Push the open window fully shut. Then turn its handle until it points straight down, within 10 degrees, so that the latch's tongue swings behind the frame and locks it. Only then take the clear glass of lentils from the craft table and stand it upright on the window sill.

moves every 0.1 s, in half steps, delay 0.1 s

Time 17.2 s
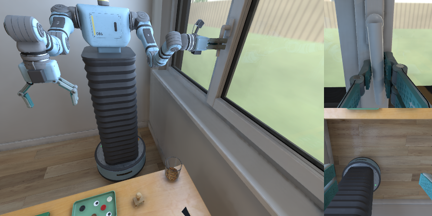C532 R407571361500600501405500467120e390531415 L567521430595502530530500404021e493552462

hold
hold
hold
L499500496500500500505
L490500498501500501500
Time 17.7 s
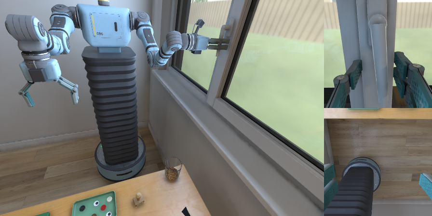C532 R407570361500600500405500467120e390531415 L567521431595502530530501405050e493552462

L482502501504498501514
L470506495
L459506486501500499512
L454506481
L454504481500500500507
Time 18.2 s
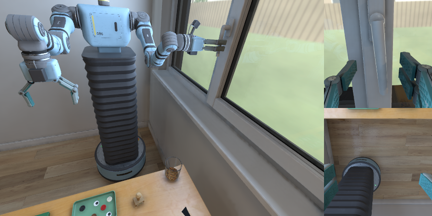C532 R407570361500600500405500467120e390531415 L562522430595502531530503405067e488553460

L461504485
L472504491500498500500
hold
L497500500
hold
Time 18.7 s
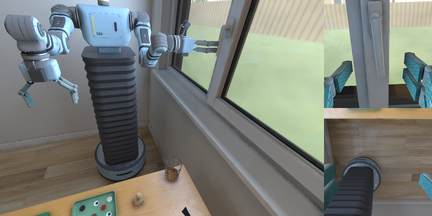C532 R407570361500600500405500467120e390531415 L552523426595501531531503405080e481553458

hold
L495502491501506501503
L489506483501510504505
L482512473501516507500
L475516463501522510504
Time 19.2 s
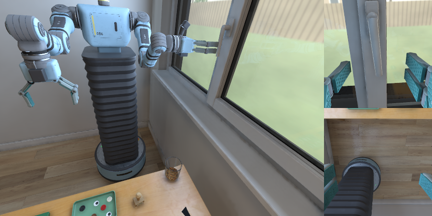C532 R407570361500600500405500467120e390531415 L551524424596503527527504404085e480553458

L468522453503528511500
L464526446504532513505
L463528441504536516500
L462530443504536516504
L460528441503536514500
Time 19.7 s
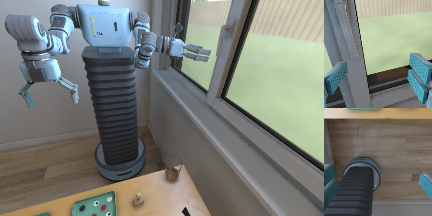C532 R407570361500600500405500467120e390531415 L543530411599514502501509400094e471555458

L462526440503536514505
L463526441504536516500
L462528443504536516504
L462526443504538516500
L460526441502538517505
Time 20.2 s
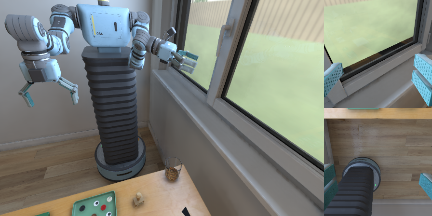C532 R407570361500600500405500467120e390531415 L532537395592527472469510405106e465556459

L460528444502536517500
L457528444503536514505
L459528443503538514500
L460528444502536517503
L464522451503532514500
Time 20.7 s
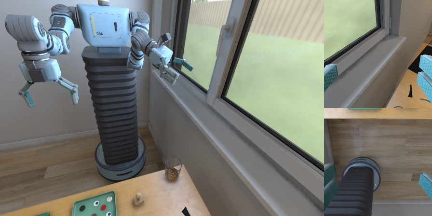C532 R407570361500600500405500467120e390531415 L522544381576539448442507419116e464556459

L470518460503528511500
L477512470501522510500
L483510480501516507500
hold
L499500499500504503500
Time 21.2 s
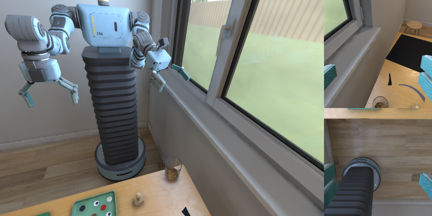C532 R407570361500600500405500467120e390531415 L514549370558547433424501435119e467555458

hold
L500500500
hold
R500502500 L500504500
R499510501e500510500 L499508501e499510501
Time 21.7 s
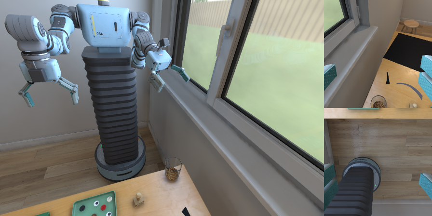C532 R407570361500600500405500467120e390531415 L514549369555548432422500437119e468555458

R499518501e500520500 L499516501e500520500
R500524500e500528500 L500526500e499528499
R500530500e501532499 L501530499e501534499
R500536500e500538500 L500536500e500538500
R500544500e500542500 L500544500e499544501
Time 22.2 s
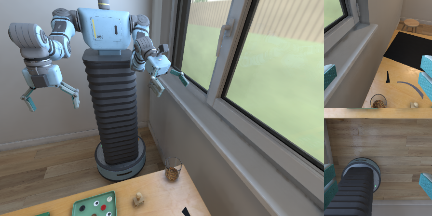C532 R407575361500600500405500467120e390537415 L513554369555548432422500437119e468560458

R500550500e500546500 L500550500e499546504
R500550500e500546500 L500550500e499546504
R500542500e500542500 L499544501e499544501
R501542501e500544500 L499542501e500544500
R501542501e500546500 L501542501e500544500
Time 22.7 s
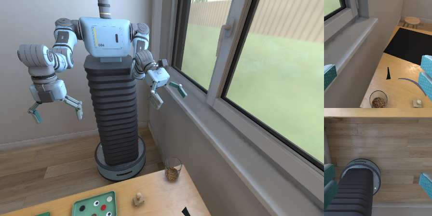C532 R407589361500600500405500467120e390548415 L513567369555548432422500437119e467572458

R500542500e500544500 L501542501e500542500
R500542500e500542500 L500542500e500542500
R499544501e500544500 L500544500e499544501
R499540501e500542500 L500540500e500542500
R500538500e500540500 L499538501e500542500
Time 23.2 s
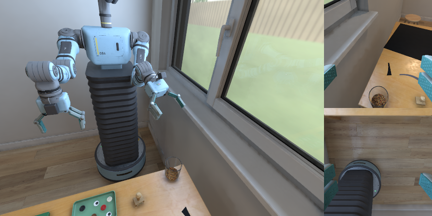C532 R407599361500600500405500467120e390560415 L514578369555548432422500437119e468584458

R500542500e500542500 L499540501e500542500
R500542500e500542500 L500542500e500542500
R500540500e500542500 L500540500e500542500
R500542500e500544500 L500544500e500544500
R500540500e500544500 L500542500e500544500
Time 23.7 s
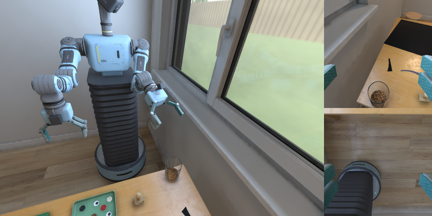C532 R407611361500600500405500467120e390572415 L513590369555548432422500437119e468595458

R500542500e500544500 L500542500e500544500
R500546503e500546500 L501546501e499546501
R500544500e500544500 L500542500e499542501
R500544500e500542500 L500544500e499544501
R500540500e500542500 L500540500e500542500
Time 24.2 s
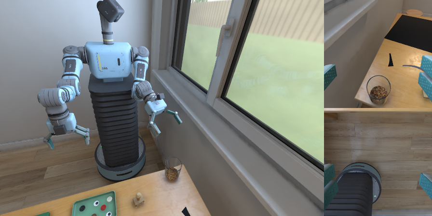C532 R407622361500600500405500467120e390583415 L514601369555548432422500437119e468606458

R500542500e500544500 L500542500e500544500
R500544500e500544500 L499544501e499544501
R499542501e500544500 L499542501e499544501
R500542500e500544500 L500542500e500544500
R501544501e500544500 L500544500e500544500
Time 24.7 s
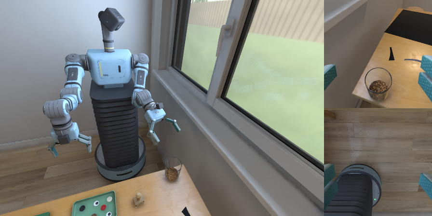C532 R407634361500600500405500467120e389595415 L513613369555548432422500437119e467618458

R501546501e500544500 L501546501e499546501
R500542500e500542500 L500542500e499542501
R499542501e500542500 L500542500e500542500
R500538500e500540500 L500538500e500540500
R500542500e500542500 L500542500e500542500
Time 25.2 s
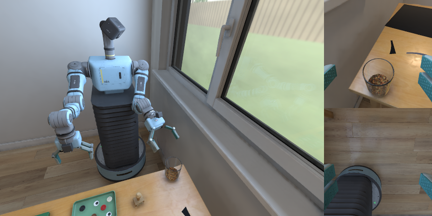C532 R407646361500600500405500467120e390606415 L513625369555548432422500437119e468629458

R500542500e500542500 L500542500e500544500
R500536500e500542500 L500536500e499542499
R500528500e501534499 L500528500e500536497
R500522500e500526500 L499522501e499528499
R500514500e500514500 L500512503e500516500
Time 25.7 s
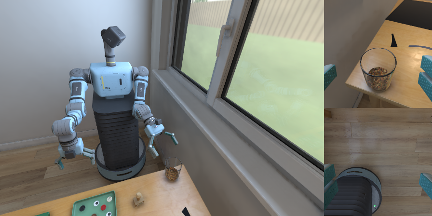C532 R407656361500600500405500467120e390617415 L513635369555548432422500437119e468640458

hold
L500502500
hold
L500502500
hold
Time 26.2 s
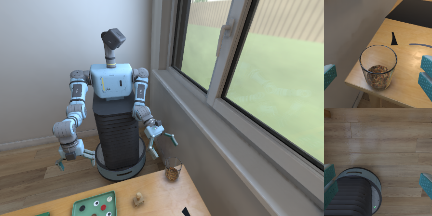C532 R407657361500600500405500467120e390618415 L513636369555548432422500437119e468642457

hold
L503506497
L507514493
L513522488
L517528486500500500495
L517530483
